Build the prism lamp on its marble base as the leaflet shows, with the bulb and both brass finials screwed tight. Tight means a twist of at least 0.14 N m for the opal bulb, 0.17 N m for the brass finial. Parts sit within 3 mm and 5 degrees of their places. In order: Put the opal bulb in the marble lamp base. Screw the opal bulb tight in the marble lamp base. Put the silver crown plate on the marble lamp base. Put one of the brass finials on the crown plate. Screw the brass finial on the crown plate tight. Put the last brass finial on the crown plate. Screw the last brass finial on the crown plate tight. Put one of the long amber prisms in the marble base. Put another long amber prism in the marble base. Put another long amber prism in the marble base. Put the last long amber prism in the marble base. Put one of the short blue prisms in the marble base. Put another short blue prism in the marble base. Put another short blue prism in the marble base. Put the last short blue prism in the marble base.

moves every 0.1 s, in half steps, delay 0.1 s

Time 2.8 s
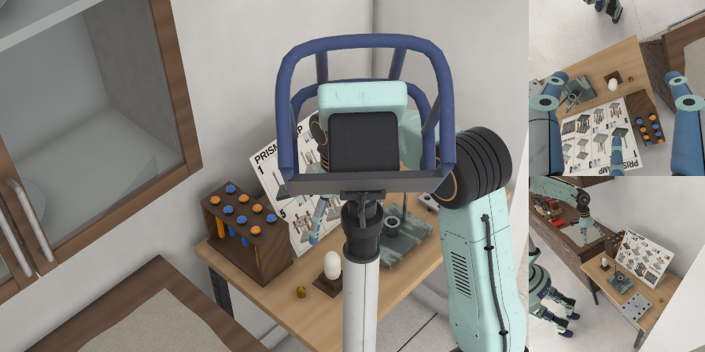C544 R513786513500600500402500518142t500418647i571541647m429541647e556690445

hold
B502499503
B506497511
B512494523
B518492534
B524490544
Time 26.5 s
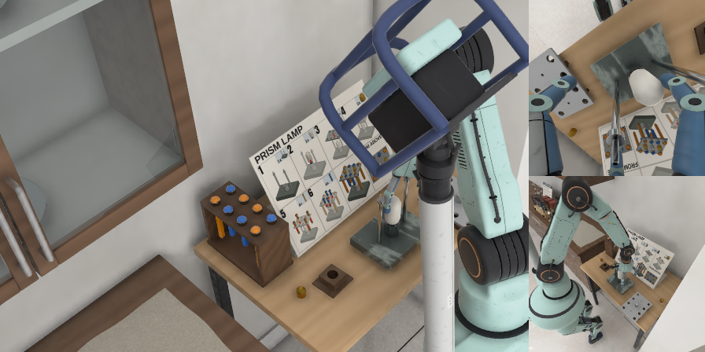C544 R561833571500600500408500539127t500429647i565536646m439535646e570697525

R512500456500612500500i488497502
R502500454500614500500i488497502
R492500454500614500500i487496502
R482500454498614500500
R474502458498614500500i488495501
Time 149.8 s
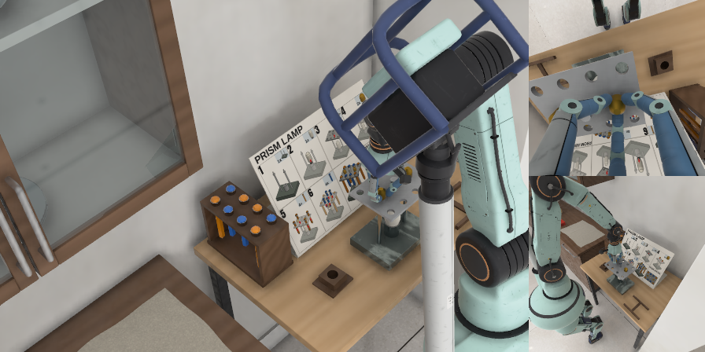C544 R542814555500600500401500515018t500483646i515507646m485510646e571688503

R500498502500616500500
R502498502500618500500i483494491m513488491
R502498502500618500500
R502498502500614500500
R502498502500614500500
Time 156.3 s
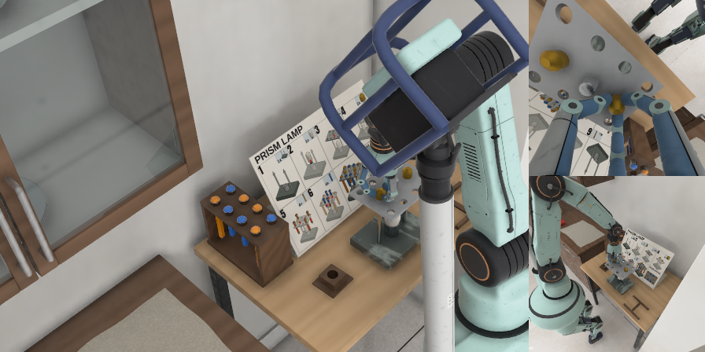C544 R542814555500600501431501427018t500484646i515507646m484510646e571688503

R498498500500614500500
R498498500500616500500i484494492
R498498502500614500500
R500498502500616502500
R500498502500618502500
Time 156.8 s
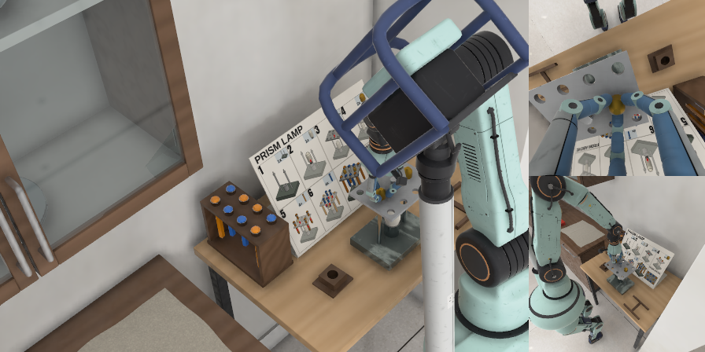C544 R542814555501600500403501525018t500484646i515507646m485510646e571688503

R500498502500618500500
R502498504500614500500i484495491m514487491
R502498504500616500500
R502498502500614500500
R504498502500616500500i483496492m512486492
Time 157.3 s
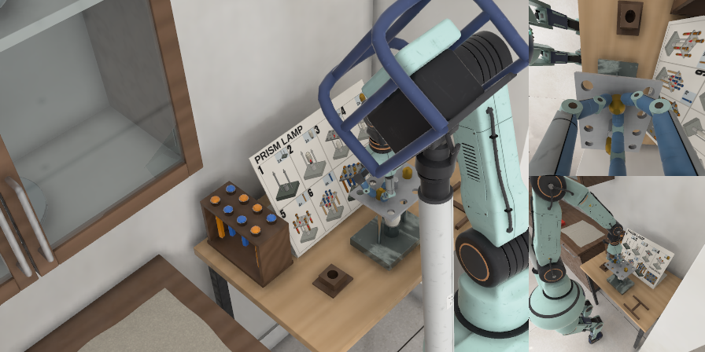C544 R542814555501600499477501597018t500483646i515506646m486511646e571688503

R504498502500618502500
R504498500500618502500
R504498500500614500500
R504498500500616500500
R504498500500616500500
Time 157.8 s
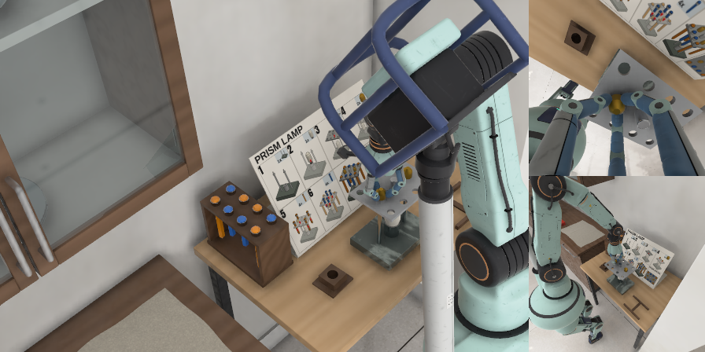C544 R542814555500600499576501565018t500483647i515507646m485510646e571688503

R504498498500608500500
R504498498500568500500
R502498498500524500500
Ri483497492m513486491
hold
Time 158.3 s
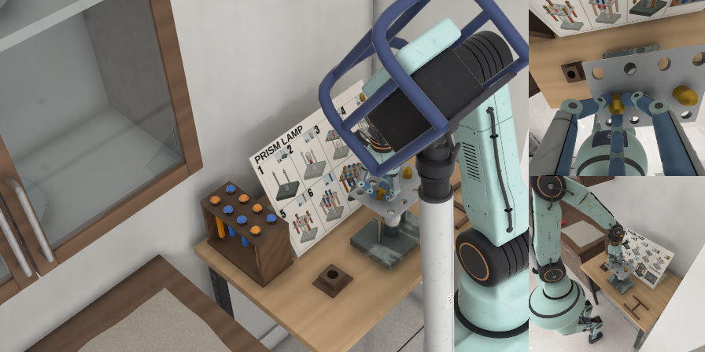C544 R542814555499600500600501508018t500483647i514507646m484509646e571688503

Rt500510495i488497494m511490493
R504496496500494498500t500503498i496499498m504497498
R504494496500488498500t500499500i501500500m500501500
R502490496500474500500t500497500i503501500m498502500
R502488498500456500500t500496500i504502500m496503500
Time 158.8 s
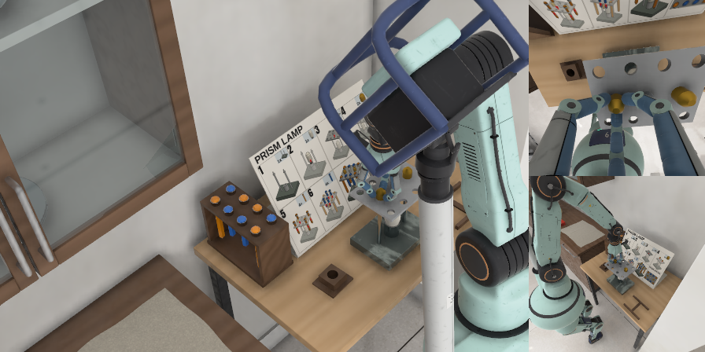C544 R542813555500600500599500514022t500481647i516508646m483510647e571688503

R502488500500428500500t500495500i504503500m495503500
R500492500500404500500m497501500
R500496500500394500500t500499500
R500500500500392500500
R500500500500392500500
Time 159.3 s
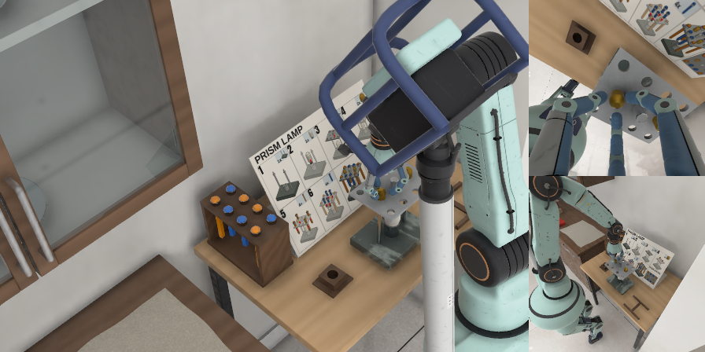C544 R542811555500600500560500580032t500476647i521511647m479512647e572687501

R500500500500392500500
R500500500500392500500
R500500500500392500500
R500500500500392500500
R500500502500394500500
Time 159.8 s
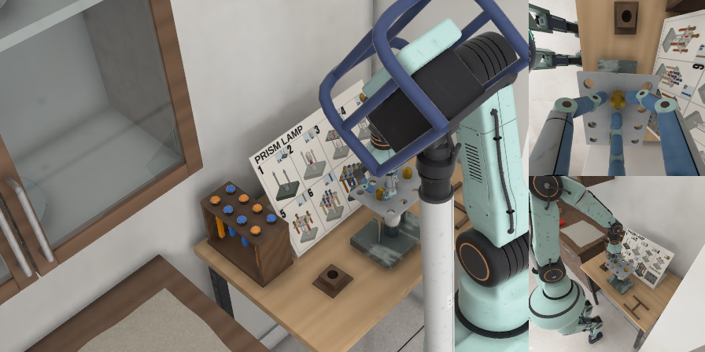C544 R542811555500600500463500593032t500476647i521512647m479512647e572687501

R500500502500392498500
R500500500500390498500
R500500500500392500500
R500500500500392500500
R500500500500394500500
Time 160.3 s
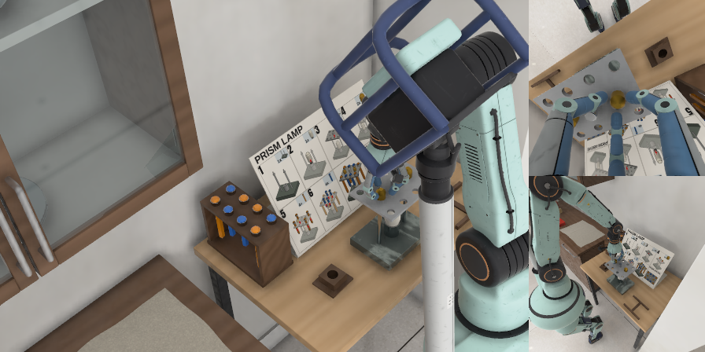C544 R542811555500600500402500517032t500476647i521512647m479512647e572687501

R500500500500392500500
R500500500500392500500
R500500500500392498500
R500500500500392498500
R500500498500392500500
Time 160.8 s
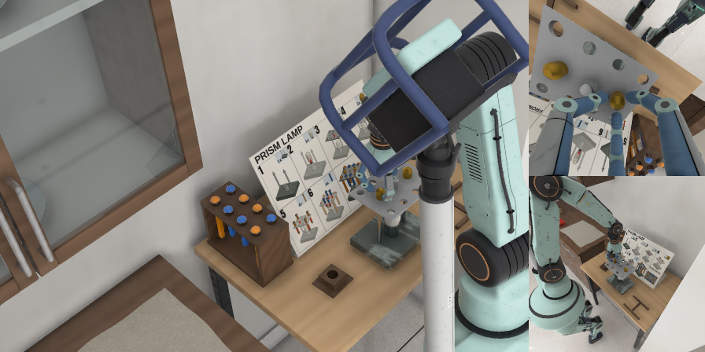C544 R542811555501600500434501425032t500476647i521512647m479512647e572687501

R500502498500392500500
R500504500500396500500
R498508502500422500500
R498512502500450500500
R500510500500472500500
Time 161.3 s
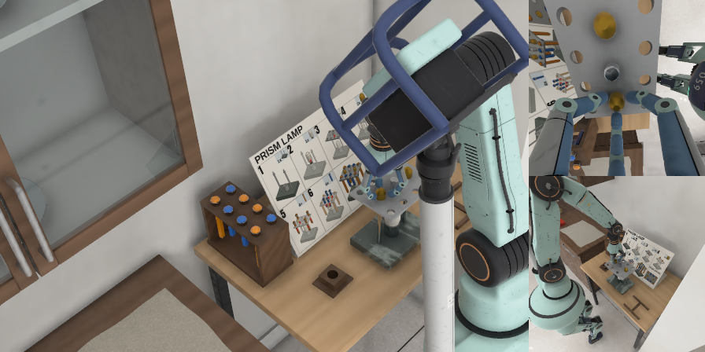C544 R542812555501600500514500401032t500476647i521512647m479512647e572687502

R500506500500484500500
R500502500500492500500
hold
hold
Rt500506500i495498500m505498500
R500500500500502500500
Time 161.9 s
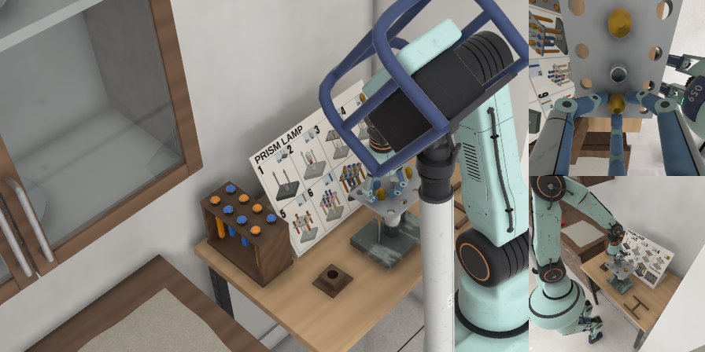C544 R542814555501600500526500403032t500476647i521512647m479512647e571688503

Rt500506500i495498500m505498500
R502500500500504500500t500506500i495497500m505497500
R502500498500506500500t500501500i495497500m501499500
R502500498500506500500t500504498i496497498m505497498
R502500498500510500500t500510495i491495494m511493494
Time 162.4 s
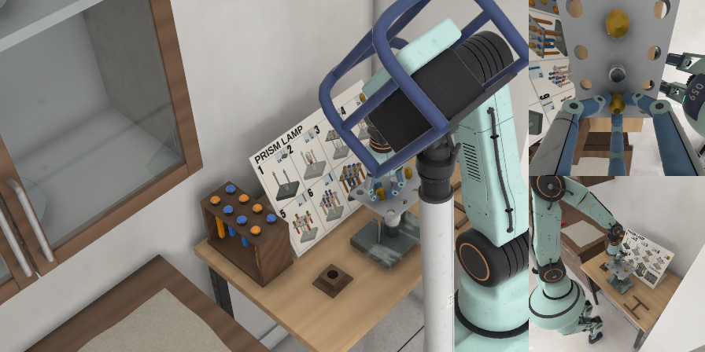C544 R542813555500600500523500403021t500482648i516509648m483510648e571688503

R500500500500524500500t500512494i489494493m513493493
R500500500500560500500t500513494i488494493m514492492
R500498500500596500500t500513494i486493493m515491492
R500498498500612500500t500511495i487494494m513491493
R500498500500616500500t500513494i486493492m514490492
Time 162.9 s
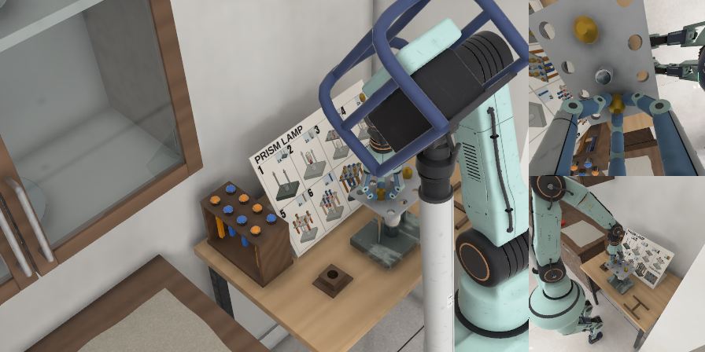C544 R542814555500600500479500402019t500483647i515508646m485510647e571688503

R500498500500616500500t500514493i484492491m515489491
R500498500500614500500
R500498500500616500500
R500498500500616500500
R500498500500616500500
